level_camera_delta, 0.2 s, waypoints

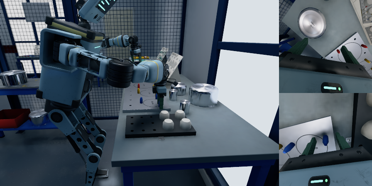R 117 372 815, 1 100 0, 4 0 -100, 66. L -29 218 1482, 13 99 11, 61 0 -79, 110. Base. Camera 406, 0 34 94, 100 1 0

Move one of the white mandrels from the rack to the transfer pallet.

R499478498 L500500500
